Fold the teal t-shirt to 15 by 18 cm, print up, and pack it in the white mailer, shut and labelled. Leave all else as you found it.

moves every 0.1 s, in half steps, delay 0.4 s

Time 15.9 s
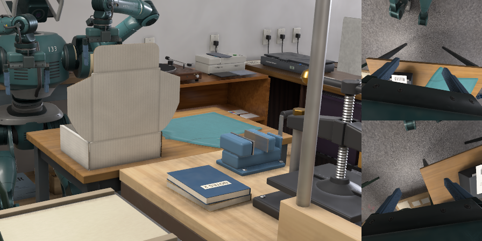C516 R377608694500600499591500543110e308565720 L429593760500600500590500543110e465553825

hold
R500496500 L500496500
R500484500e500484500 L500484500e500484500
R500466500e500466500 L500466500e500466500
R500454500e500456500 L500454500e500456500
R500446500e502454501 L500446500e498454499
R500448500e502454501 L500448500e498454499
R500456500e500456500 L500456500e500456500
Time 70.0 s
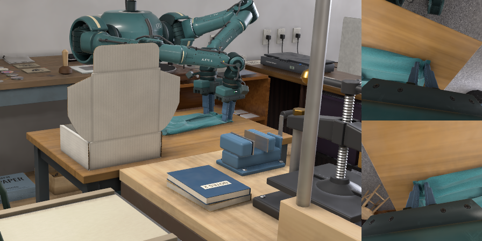C516 R544640748495600507423500436012e474575731 L529639770507600493576499565012e565548826

hold
hold
hold
hold
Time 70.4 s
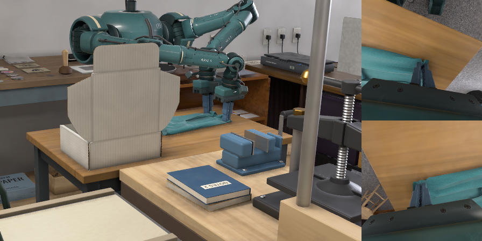C516 R543640747495600508423501436003e473576730 L528639769506600493576500565006e565548825

hold
R495496497 L498494499501500498500
R493486496500500500500 L495486497
R493478493 L493480493
R493474493501500498500 L493478493501500498490e490484493
R492476495 L493478493e488482492
R490476493501500498500 L491478492
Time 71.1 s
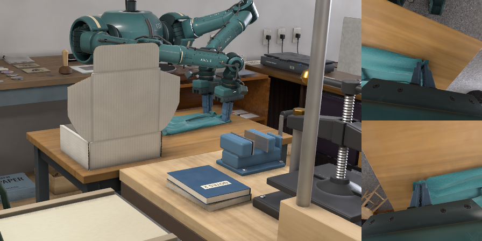C516 R543639747494600507423500436003e473575729 L528638769507600493576499565006e564547825

R489476491501500498500 L490478489501500498500
R488476490503500499500 L489478488
R485478486503500499500 L487478487502500497500
R484478487e482482484 L485478486
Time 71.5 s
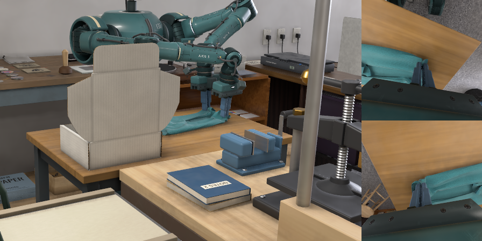C516 R541634746495600508423502436003e470572726 L526633767508599494576498564005e562544824

R484478485501500498500 L482478484503500499500
R484480485502500497500 L482478484503500499500
R488488490 L489488491
L495496497
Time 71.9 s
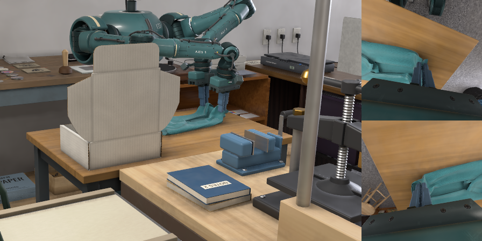C516 R538629743497600509423503436003e466569722 L523629765509599495576496564005e560542821

hold
hold
hold
hold
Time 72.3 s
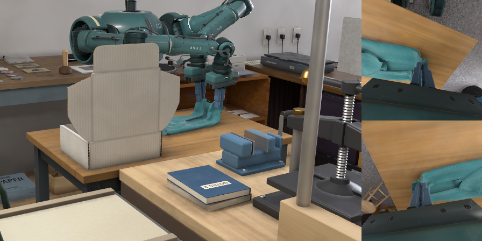C516 R535626741498599510423505436003e463568719 L520625762510599496576495564005e558541819

hold
hold
hold
hold
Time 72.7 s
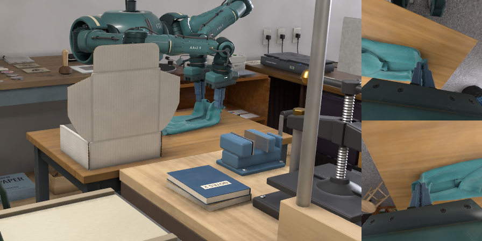C516 R535626741498599510423505436003e463568719 L520625762510599496576495564005e558541819

hold
hold
hold
hold
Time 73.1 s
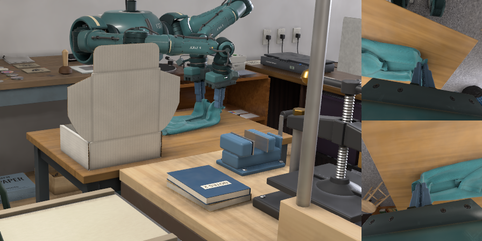C516 R535626741498599510423505436003e463568719 L520625762510599496576495564005e558541819

hold
hold
hold
hold
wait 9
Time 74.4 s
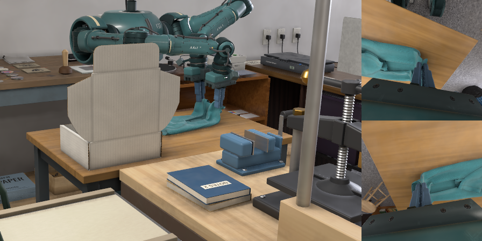C516 R535626741498599510423505436003e463568719 L520625762510599496576495564005e558541819

hold
B500499500
B500494500
B499486500
B499479500
L498500499 B499473500
B500469500
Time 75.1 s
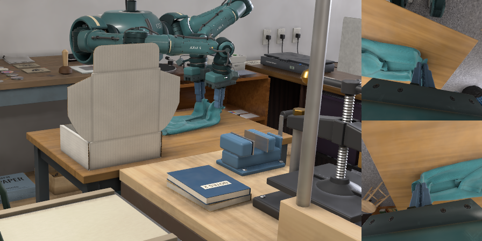C516 R535626741498599510423505436003e463568719 L520625762510599496576495564005e557541818

B499468500
B499469500
B499472500
B500478500
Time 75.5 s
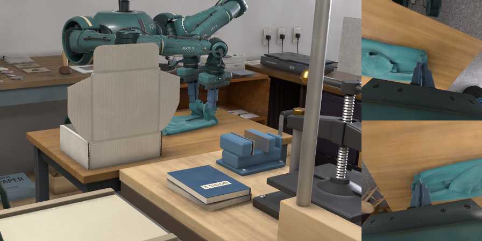C516 R526626733498599510423505436003e454568712 L512625755510599496576495564005e549541811

B500485500
B500493500
hold
hold
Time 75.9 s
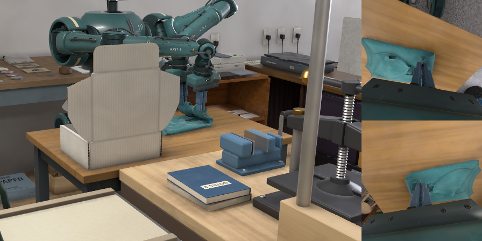C516 R517626725498599510423505436003e445568704 L502625747510599496576495564005e539541803

hold
hold
R491500492501500498500 L489500491501500498500
R483500482503500495500 L480500482503500495500
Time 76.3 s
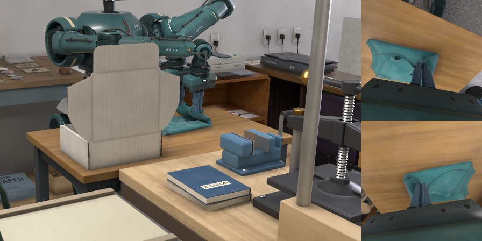C516 R516626725498599510423505436003e444568703 L501625746510599496576495564005e538541802

R479500477506500494500 L474500478506500494500
R478502479505500496500 L474502478505500496500
R480502482503500495500 L477502480503500495500
R481502481503500495500 L479500481503500495500
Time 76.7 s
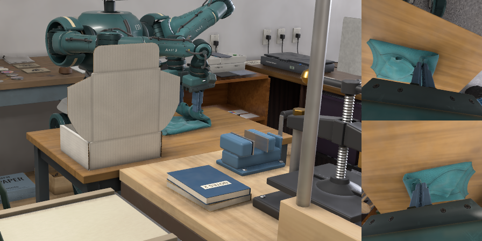C516 R514626723500599511423507436003e441568701 L499625744511599497576493564005e536540799

R480500480505500496500 L477500480503500495500
R481500481505500496500 L479502481505500496500
R480502482503500495500 L480502482505500496500
R482504484503500495500 L480502482503500495500
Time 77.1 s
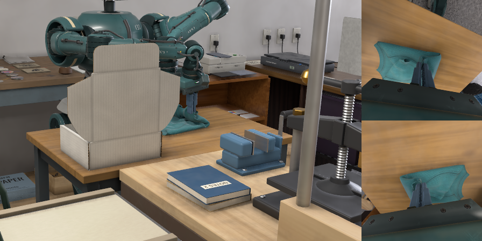C516 R510626719503599514424512436003e434569696 L494625740515599501576488564005e531541791

R482504484505500496500 L479504484503500495500
R482504484505500496500e471500486 L481504485503500495500e470500473
R484506485503500495500 L481506485503500495500
R484506485503500495500 L482506484503500495500
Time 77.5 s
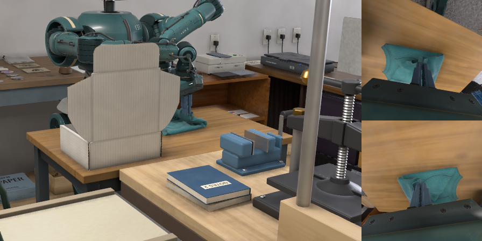C516 R505626715507598517424516437003e428571692 L489626736518598504575484564005e525542785

R484510485505500496500 L484510485505500496500
R484510485505500496500 L484510485505500496500
R483512486503500495500 L483512486503500495500
R483512486503500495500 L484514487503500495500
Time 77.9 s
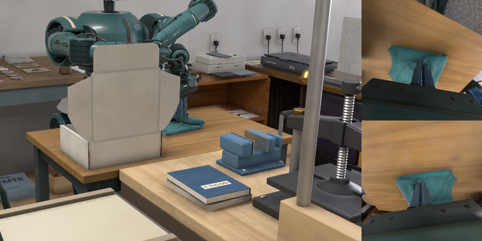C516 R502628712510597520425521437003e422571689 L485627733522597506575479563005e519542780

R485514486505500496500 L486514489503500495500
R487514487505500496500 L487514487503500495500
R486516489503500495500 L486516489503500495500
R486514489503500495500 L488516490505500496500
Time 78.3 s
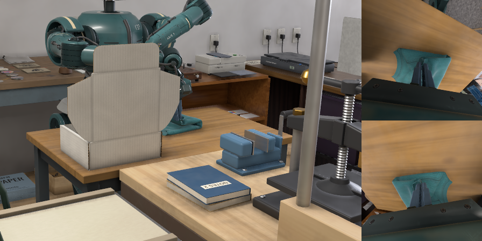C516 R498630708514596523426525438003e416574687 L481629730525596509574475562005e514545775

R491510492 L493510493
hold
hold
hold
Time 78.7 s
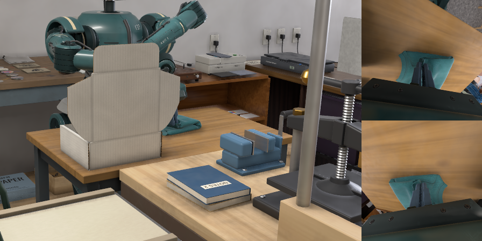C516 R495633706517595526427530439003e411577685 L478633727528595512573470562005e509548771

hold
hold
hold
hold
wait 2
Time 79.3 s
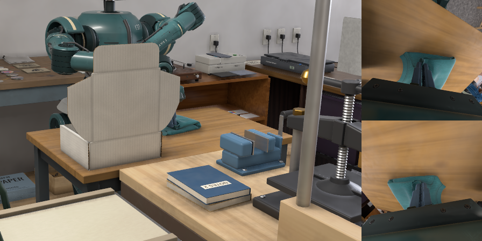C516 R495634706517595526427530439003e411577685 L478633727529595512573470561004e508549770

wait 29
R497502498 L497502498
R494504494500500500506 L493506496500500500510
R494504494498500503500 L493504496496500502504
R496502495497500505509 L496502495495500504505
R497500498495500504500 L498498496497500505500
R497498498495500504507 L495498497497500505509
R497498498496500507500 L495500497494500506500
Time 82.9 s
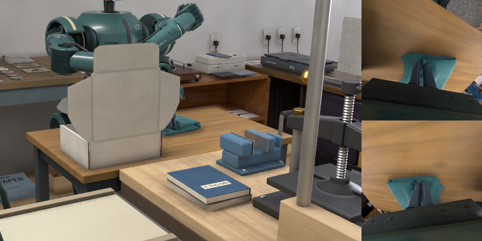C516 R494634705516595526427529439007e410577685 L477634726528595511573471562009e508550770

R496498495496500507500 L496500495494500506500
R493500493494500506500 L495500492494500506500e504494505
R489502491494500506503 L489500491495500508503
R486502489493500507500e502484501 L486500489495500508500
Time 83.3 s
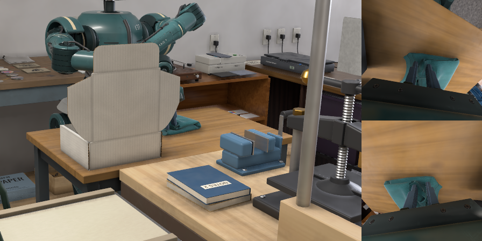C516 R493634704513597522426524438022e412576685 L476634725524597508574476562022e510549771

R484500487493500507500 L484500487493500507500
R484500487495500508500 L484500487494500506500
R484500487495500508503 L484500487494500506504
R489500488493500507500 L486502489495500508500
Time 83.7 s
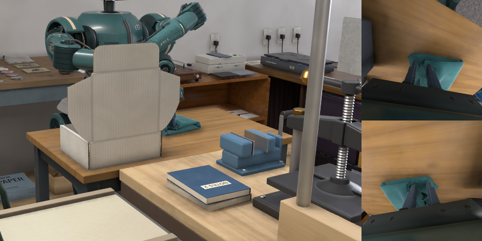C516 R491634702508598518425518437025e412574686 L474634723519598504575483563025e511549771

R493496493493500507504 L491498492495500508503
R497480498493500507500 L499478497493500507500
R502460504493500507504 L503458502493500507504
R506448509495500508500 L510448507493500507500e526468529
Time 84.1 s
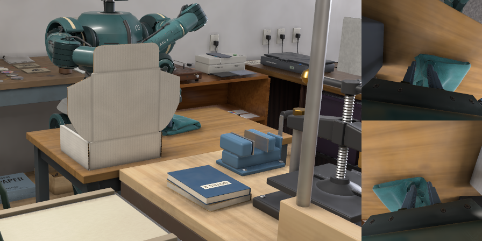C516 R488634699502599514424511436028e412572686 L471634721514599500576489564029e511550771

R511450512495500508500 L512452510493500507503e529468533
R517468514493500507500 L517468514492500509500
R521490519492500509505 L520490518493500510500
R526500522492500509500 L526500522495500508500
